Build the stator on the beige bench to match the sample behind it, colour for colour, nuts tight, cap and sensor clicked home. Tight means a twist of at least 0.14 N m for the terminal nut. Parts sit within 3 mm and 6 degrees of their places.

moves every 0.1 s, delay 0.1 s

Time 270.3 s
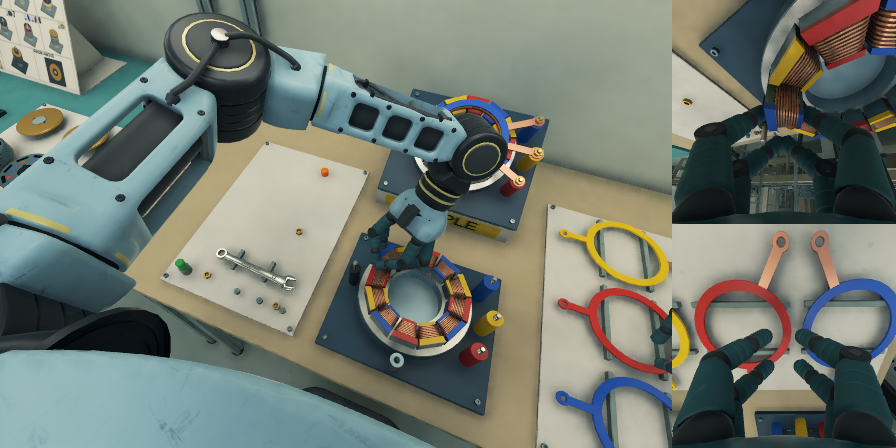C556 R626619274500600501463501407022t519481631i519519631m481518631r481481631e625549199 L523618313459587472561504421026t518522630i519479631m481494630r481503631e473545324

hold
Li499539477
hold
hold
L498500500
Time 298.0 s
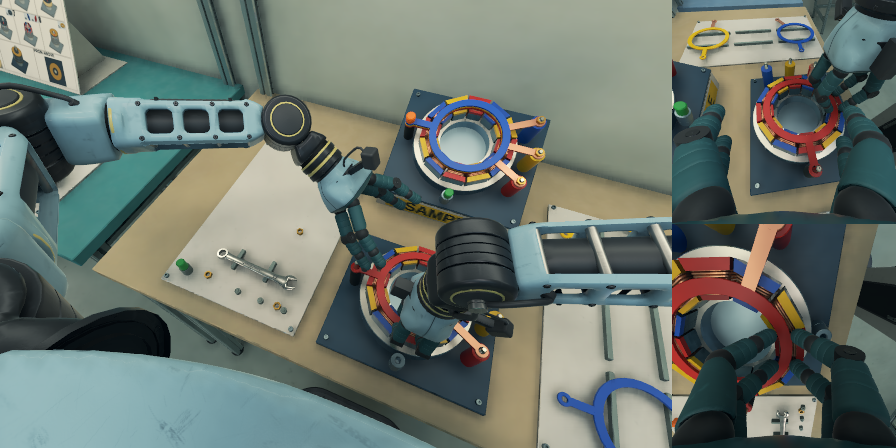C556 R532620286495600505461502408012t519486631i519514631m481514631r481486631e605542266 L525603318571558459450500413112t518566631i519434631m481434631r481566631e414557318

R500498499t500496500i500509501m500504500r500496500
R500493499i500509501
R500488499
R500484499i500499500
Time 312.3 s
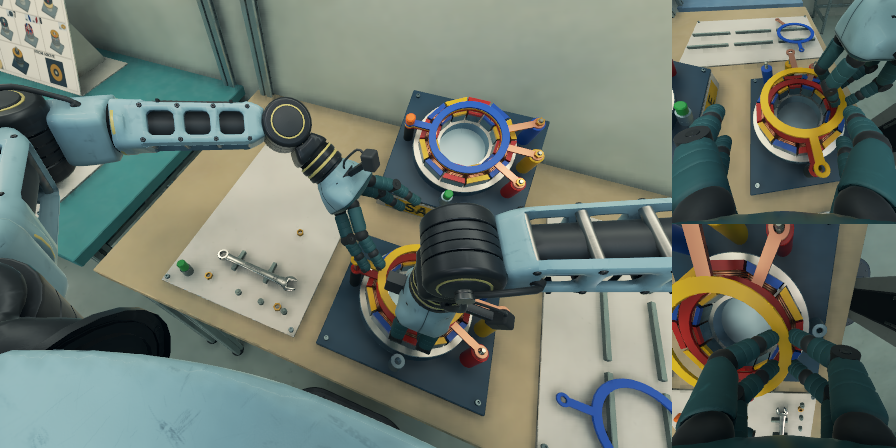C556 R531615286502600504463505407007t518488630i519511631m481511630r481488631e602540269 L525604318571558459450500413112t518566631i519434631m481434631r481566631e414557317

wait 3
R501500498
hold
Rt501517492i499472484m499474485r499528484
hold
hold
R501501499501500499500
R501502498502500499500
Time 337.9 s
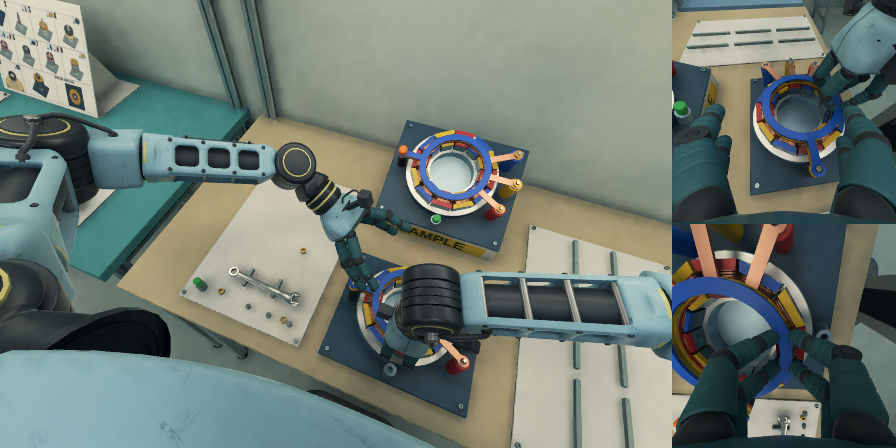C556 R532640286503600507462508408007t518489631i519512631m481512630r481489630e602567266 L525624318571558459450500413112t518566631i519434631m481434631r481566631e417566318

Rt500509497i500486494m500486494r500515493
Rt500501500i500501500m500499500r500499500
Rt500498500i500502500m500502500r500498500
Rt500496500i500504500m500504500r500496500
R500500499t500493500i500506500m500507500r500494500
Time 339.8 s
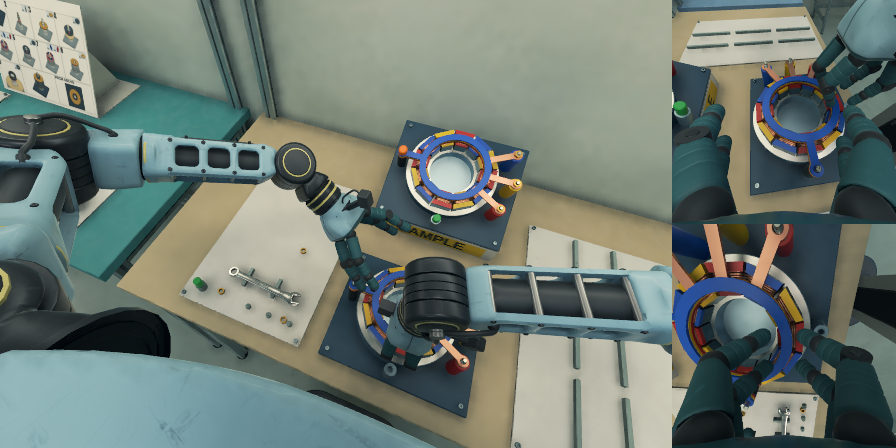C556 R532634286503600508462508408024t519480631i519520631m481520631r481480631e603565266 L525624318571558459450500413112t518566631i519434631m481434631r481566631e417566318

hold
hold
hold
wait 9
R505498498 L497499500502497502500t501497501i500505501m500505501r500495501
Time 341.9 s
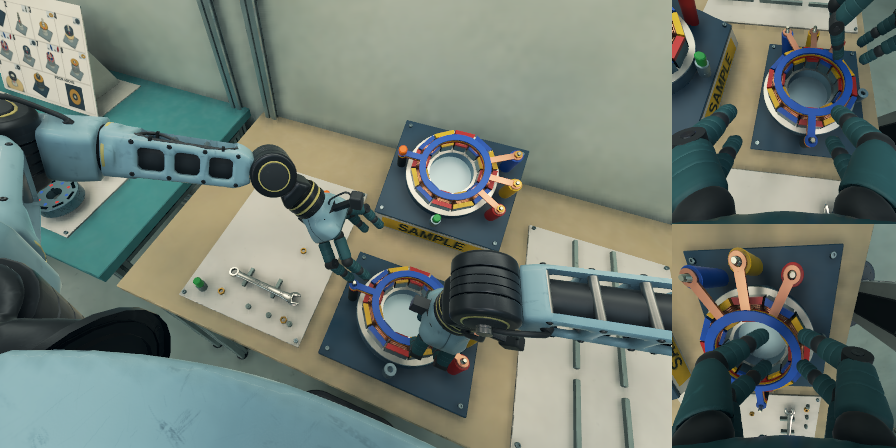C556 R544631285500600508461507408030t519477631i519522631m481522631r481478631e614561255 L514626322564576485476500403087t518552632i519449632m481449632r481551633e409556315

R537498494501500504500t500495500i500506500m500506500r500494500 L479499506502481515500t500493499i500506499m500506499r500494499
R538499493501500504500t500494500i500507500m500507500r500493500 L480500507502481515500t500496497i500501497m500501497r500499497
R538500493500499505500 L479503508501482516500t500493500i500511500m500511500r500490500
R538500493500499505500t500492500i500509500m500509500r500491500 L478507509501481516500t500498498i500502499m500502498r500498499
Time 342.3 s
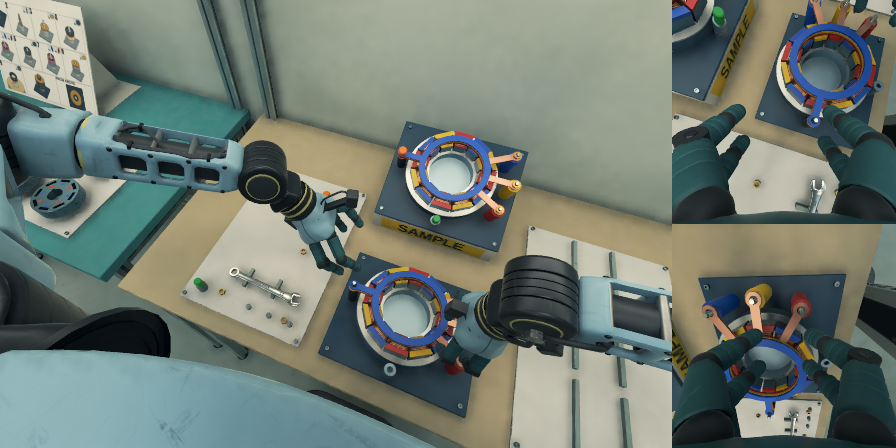C556 R554631284496600509461506408042t519471631i519529631m481529631r481471631e620559245 L508626325554584497494500400074t518545631i519455631m481455631r481545631e407553314

R539500494501500505500t500495500i500505500m500505500r500494500 L476511509500481516500t500495491i500505491m500504491r500495491
R538499494501500505500t500491500i500510500m500510500r500490500 L475514509499481516500
R538499494501500505500t500495500i500505500m500505500r500495500 L474516509498481515500t500490486i500511484m500511484r500489484
R536500494501500504500t500490500i500511500m500510500r500490500 L474517510497482515500t500492496i500507498m500507498r500493498
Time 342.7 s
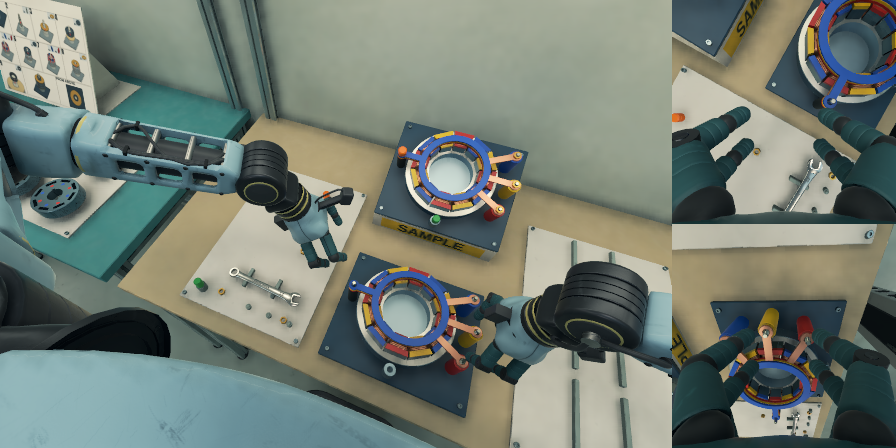C556 R567631282489599509461504408061t519461631i519538631m481538631r481462631e627557227 L499630329537593506516500401058t518537621i519463623m481462622r481537623e407553314

R536501494501500504500t500495500i500505500m500505500r500495500 L474517510497482515500t500491498i500514497m500515497r500486497
R534503493501500504500t500490500i500511500m500511500r500489500 L474517510496482516500t500495495i500504494m500505494r500496494e508499507
R533505493500500504500t500495500i500506500m500506500r500494500 L474517510495481515500t500493491i500506489m500506489r500494489e511499508
R533506492500499504500t500490500i500511500m500511500r500489500 L474517510494481515500t500495491i500503490m500503490r500497490
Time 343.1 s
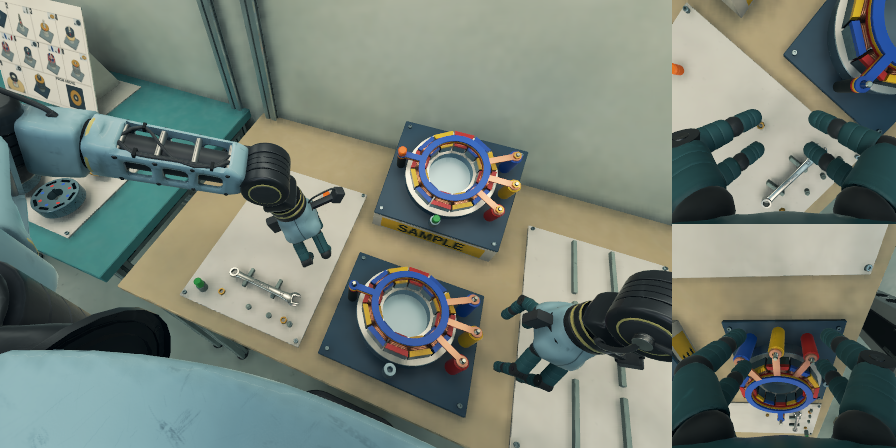C556 R578632280484598510461503408079t519452631i519547631m481547631r481453631e628555215 L491636332520598508535500406039t519528614i519473616m481473615r481528616e409553315

R533506492t500495500i500506500m500506500r500494500 L474518509494482514500t500499499i500499499m500500499r500501499
R533505491501500503500t500490500i500511500m500511500r500489500 L477518509494484513500t500494497i500510495m500510495r500490495
R532505491501500503500t500494500i500506500m500506500r500494500 L480520508495486511500t500497499i500501498m500502498r500498498
R532505491501500504500t499490500i500510500m500511500r500489500 L485521506496489508500t500499498i500505497m500504497r500495497
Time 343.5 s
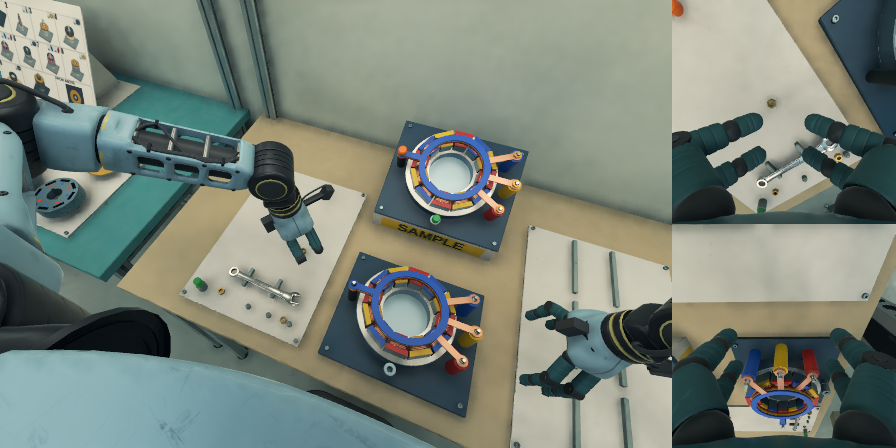C556 R587633278481598510462502408095t519444632i519555632m481555632r481445631e627554209 L484641335507600504550500414030t519523610i519477611m481478611r481523611e411553317

R531505491501500504500t499494500m500506500r500494500 L489522505497492506500t500498500i500502499m500501499r500498499
R526504493t500493500i500507500m500507500r500492500 L493519504498495504500t500497499i500506498m500505498r500494498
R520503494500500502500r500496500 L495516502499496503500t500497500i500502500m500502500r500498500
L497510501t500496498i500507497m500507497r500493497
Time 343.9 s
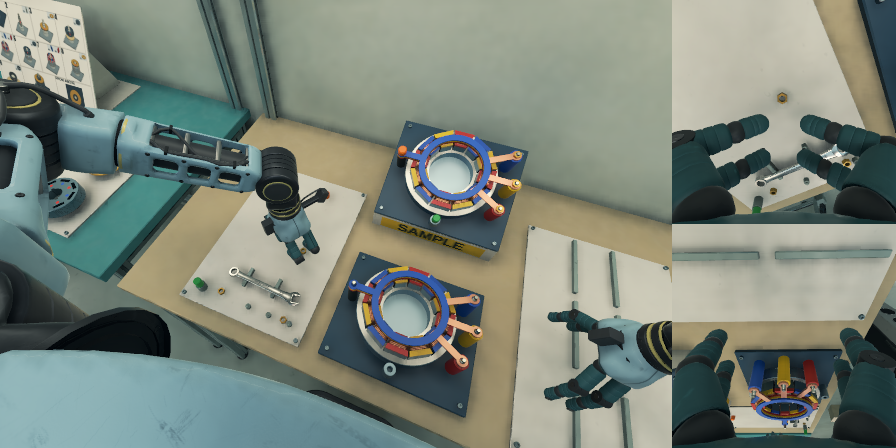C556 R597635276477597511462501408112t519434631i519565631m481565631r481435631e626553201 L480648337500600500558500419022t519520609i519481609m481481608r481518609e414556319

Lt500500501i500499500m500499500r500501500
L499501500500500500500t500500501m500498501
R500500499 L499500499t500501501
Li500498501m500498501r500502501
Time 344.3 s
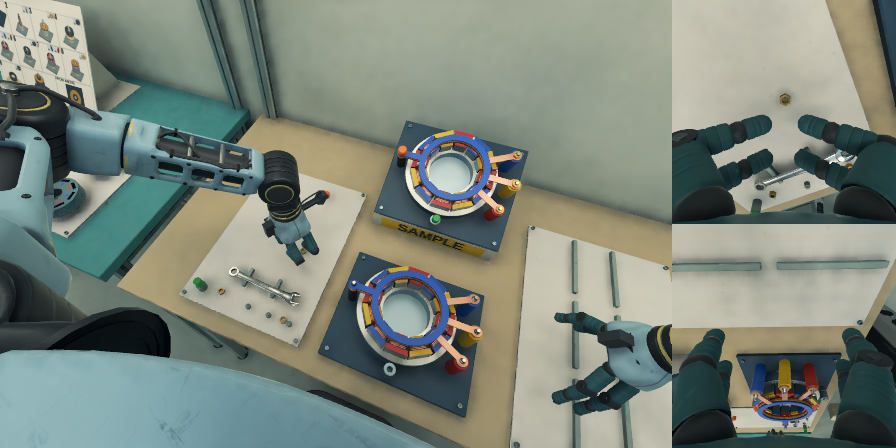C556 R598635276476597511462501408112t519434632i519566631m481566631r481434631e626553201 L480650337499600500559501419021t519519609i519482608m481482608r481518608e415556319

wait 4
R498499499
hold
hold
hold
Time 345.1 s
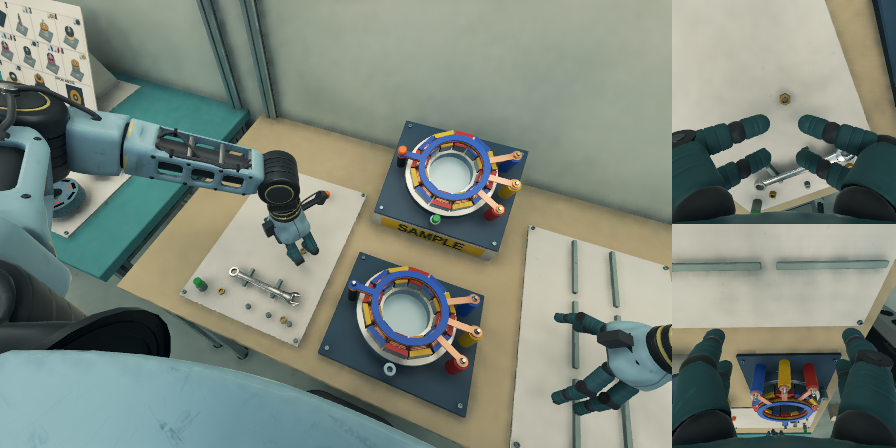C556 R598635276476597511462501408112t519434632i519566631m481566631r481434631e626553201 L480650337499600500559501419023t519519609i519481609m481480609r481519609e415556319

L500504499
L500508499
L500514499
L500518499
L501520499500499500500
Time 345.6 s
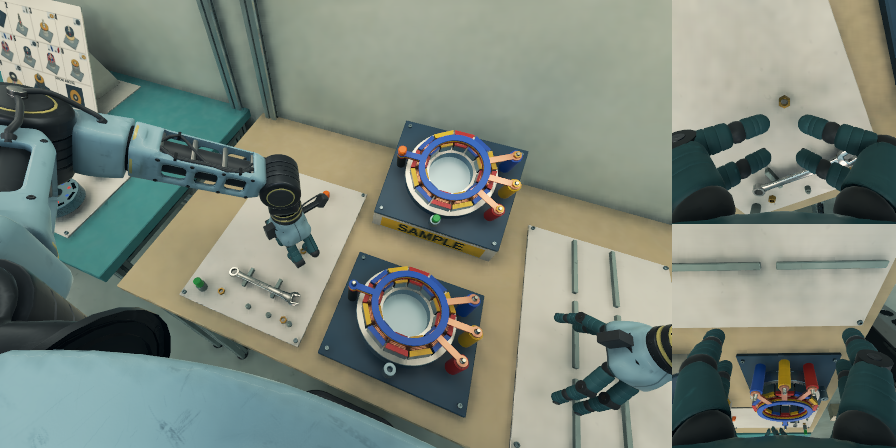C556 R598635276476597511462501408112t519434632i519566631m481566631r481434631e626553201 L480653337499600500559501419023t519519609i519481609m481480609r481519609e416558319

L500520498
L500517498e508505504
L499514499
L499511499
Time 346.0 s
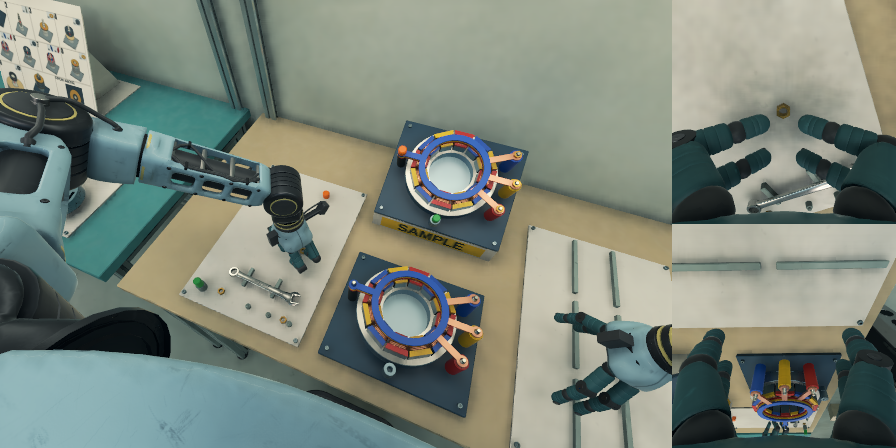C556 R598635276476597511462501408112t519434632i519566631m481566631r481434631e626553201 L480658337499600500560501420023t519519609i519481609m481480609r481519609e419560320

L499508500
hold
hold
hold
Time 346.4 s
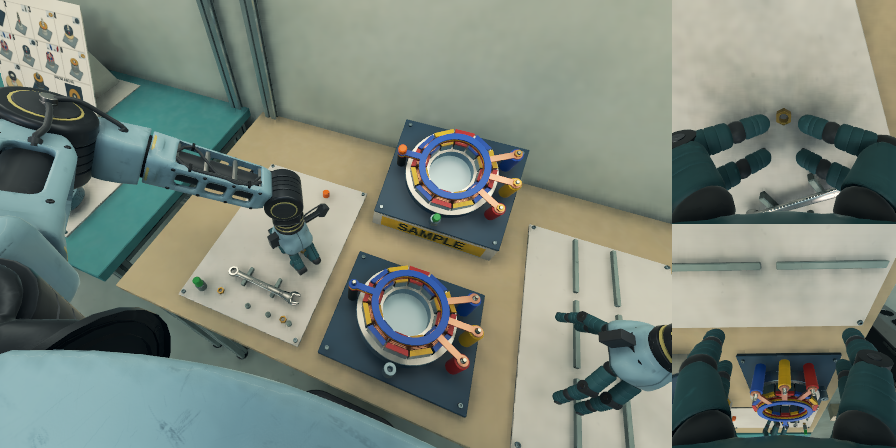C556 R598634276476597511462501408112t519434632i519566631m481566631r481434631e626553201 L480660337499600500560501420023t519519609i519481609m481480609r481519609e419560321

hold
L500501499
L500502499
L500503499
L500503499
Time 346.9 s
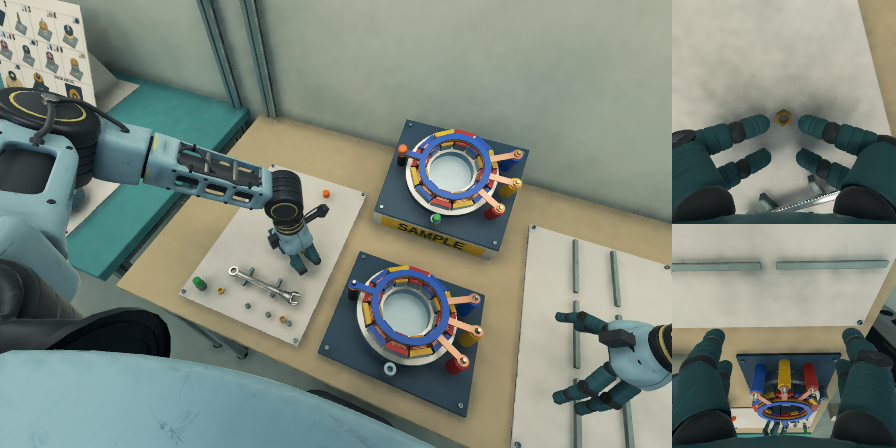C556 R598634276476597511462501408112t519434632i519566631m481566631r481434631e626553201 L480661337499600500560501420023t519519609i519481609m481480609r481519609e420561321

L499503499
L499503499
hold
L500501499
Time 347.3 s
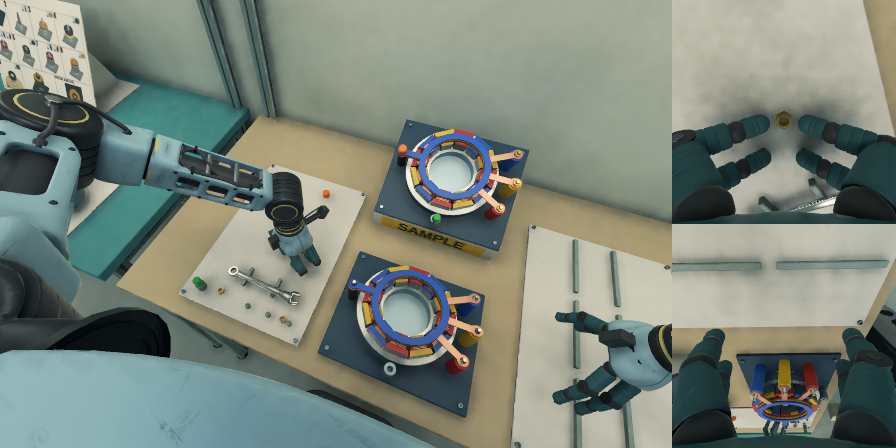C556 R598634276476597511462501408112t519434632i519566631m481566631r481434631e626553201 L480662337499600500560501420022t519519609i519481609m481480609r481519609e420561321

Lt500501500
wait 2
L499501499
Lt500496500i500505500m500505500r500495500
Lt500495500
hold
Lt500495500i500505500m500505500r500495500
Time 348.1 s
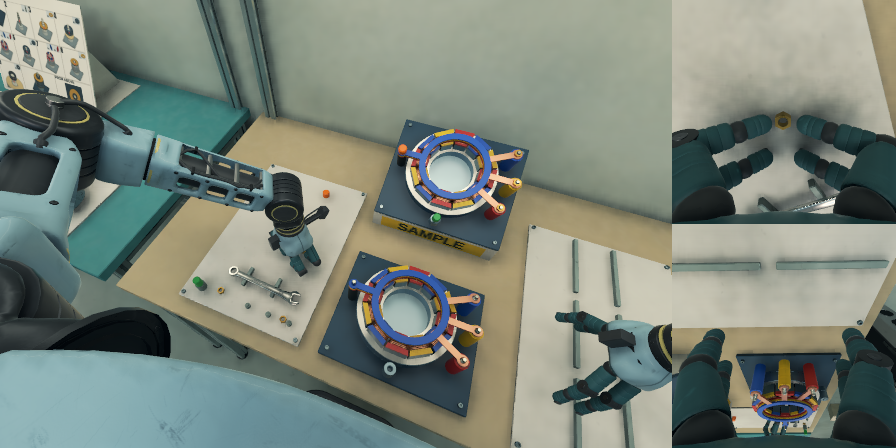C556 R598634276476597511462501408112t519434632i519566631m481566631r481434631e626553201 L480662337499600500560501420015t519516609i519484609m481484609r481516609e420561321

Lt500495500i500505500m500505500r500495500
hold
Lt500501500i500499500m500504500r500495500
Li500499500m500505500r500495500
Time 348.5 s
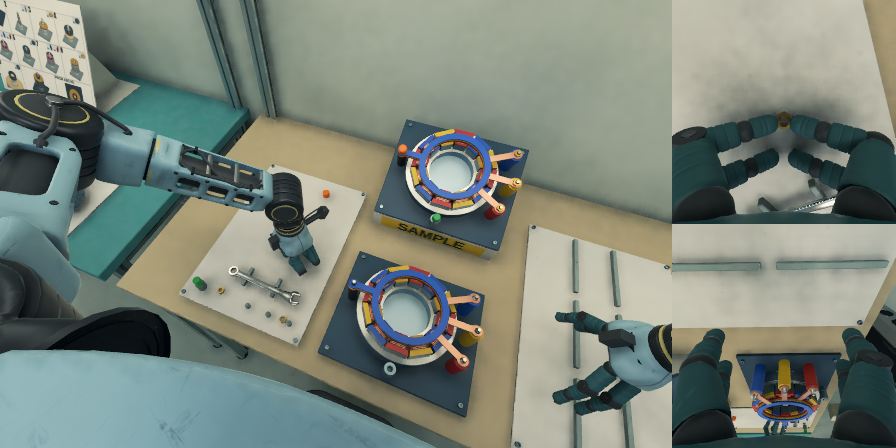C556 R598634276476597511462501408112t519434632i519566631m481566631r481434631e626553201 L480662337499600500560501420009t519512609i519487609m481488609r481511609e420561321

hold
Lm500505500r500496500
Li500501500m500500499r500500499
Lt500498499i500503498m500502498r500498498
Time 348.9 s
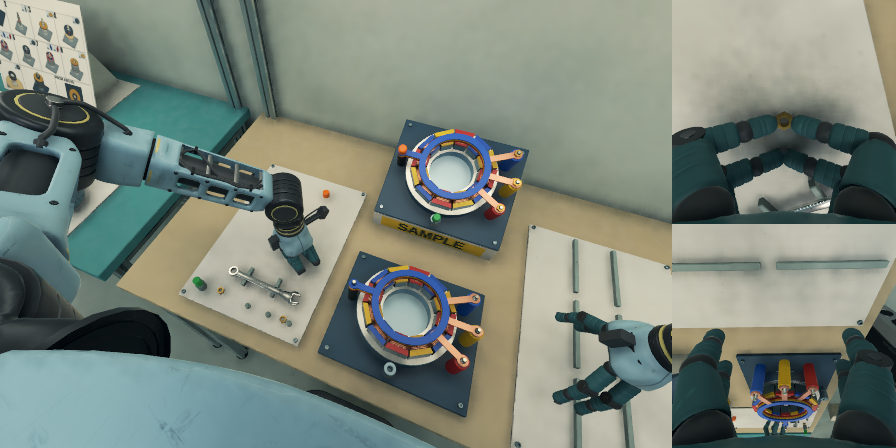C556 R598634276476597511462501408112t519434632i519566631m481566631r481434631e626553201 L480662337499600500560501420010t519513608i519487608m481493608r481507608e420561321

L499497499i500504498r500497498
L499493499t500497499r500497498
L500489499
L500488499m500503498
L499491500t500499500i500502500r500497499
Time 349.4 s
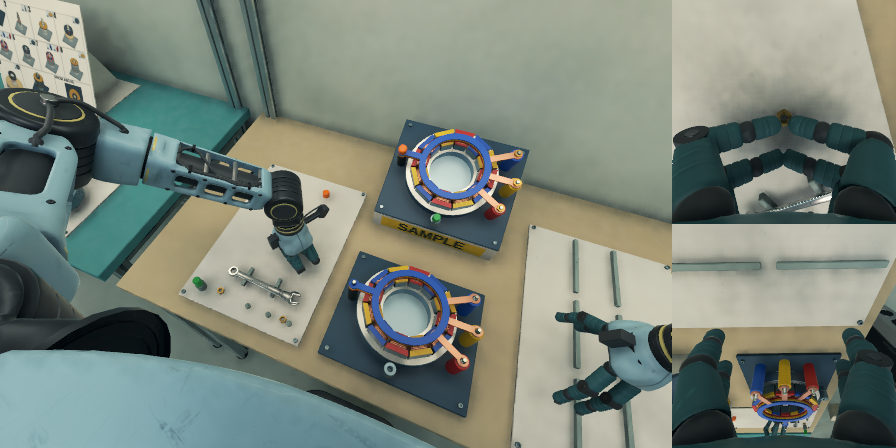C556 R598634276476597511462501408112t519434632i519566631m481566631r481434631e626553201 L480660336499600500560501420004t519511607i519490607m481493608r481506608e419560321

Lt500497501i500502502m500503501r500498501
Li500503502
Lt500496502i500503502
Lt500496501i500504501
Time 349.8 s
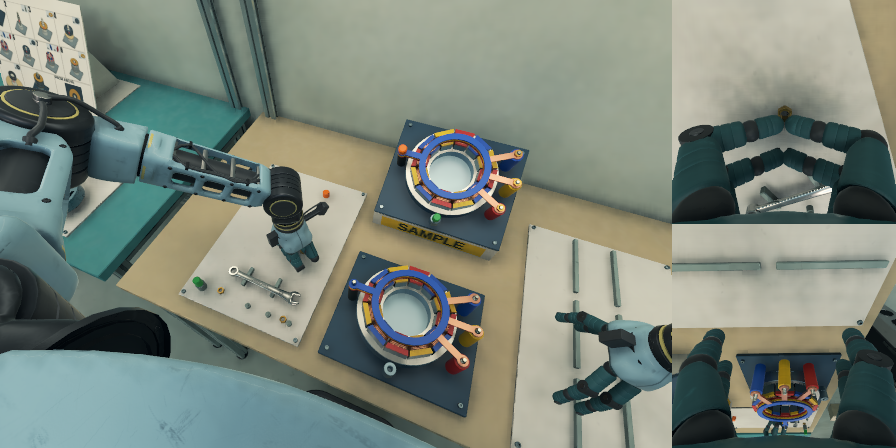C556 R598634276476597511462501408112t519434632i519566631m481566631r481434631e626553201 L480658337499600500560501420000t519508609i519493609m481493610r481506610e419560320

Lt500499500i500501500m500503498r500497498
Lt500498498i500504497m500507496r500493496
hold
Lt500497498i500504497m500506496r500494496
L500500499
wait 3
Lt500499499i500503498m500505496r500495496
L500500499t500502499i500499499m500500497r500500497
L500501499t500511500i500489500m500489499r500511499
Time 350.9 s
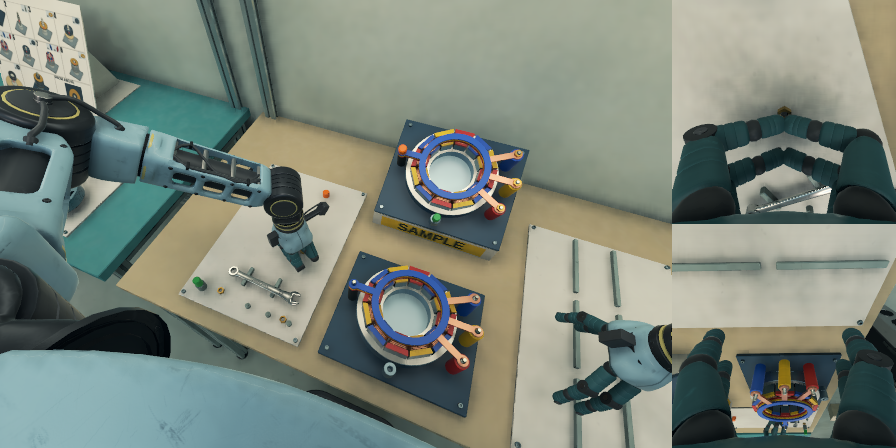C556 R598634276476597511462501408112t519434632i519566631m481566631r481434631e626553201 L480658337499600500560501420000t519506609i519494609m481494610r481506610e419560321

L500502499t500513500i500487500m500487499r500514499
L500504499m500488500r500512500
L499506498
L499508498
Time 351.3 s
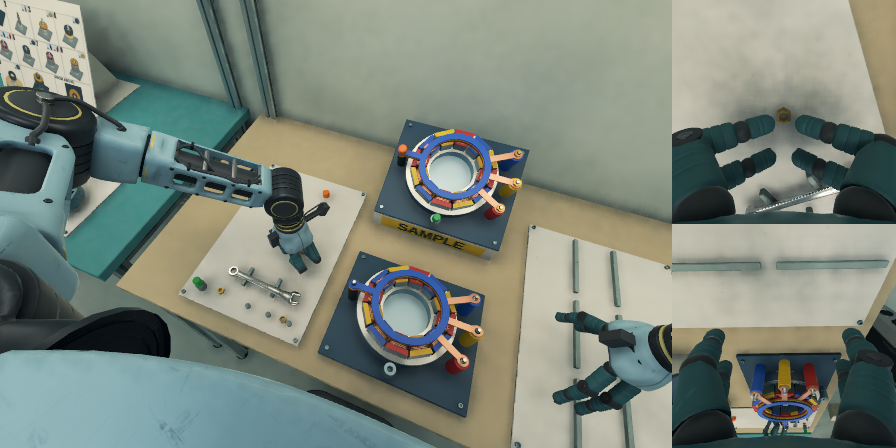C556 R598634276476597511462501408112t519434632i519566631m481566631r481434631e626553201 L480659337499600500560501420020t519519609i519482609m481482609r481518609e419560321

L499509498
L499508499
L499506499
L499505499
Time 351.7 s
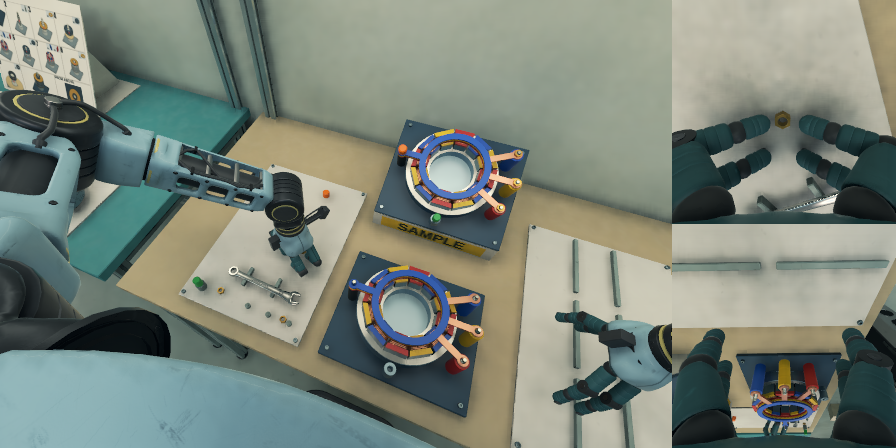C556 R598634276476597511462501408112t519434632i519566631m481566631r481434631e626553201 L480662336499600500560501420023t519520609i519481609m481481609r481519609e420561321

L499505499i500499501
Lt500500501
L499505500m500500501
Lr500501501
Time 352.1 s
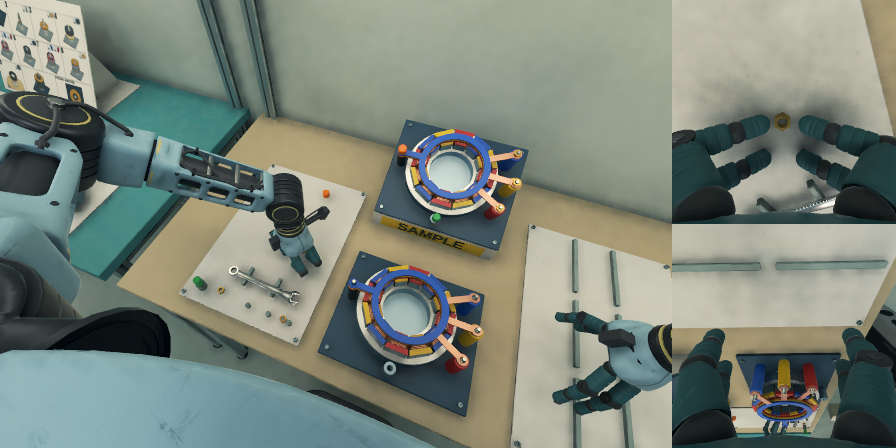C556 R598634276476597511462501408112t519434632i519566631m481566631r481434631e626553201 L480662337499600500560501420022t519519608i519481608m481481608r481519608e420562321

Lr500501502
Lt500500502m500500502
Li500499502
Lt500501502
L499506500m500499502
L498507500t500496501i500504501m500504501r500496501
hold
Lt500495500i500505500m500505500r500496500
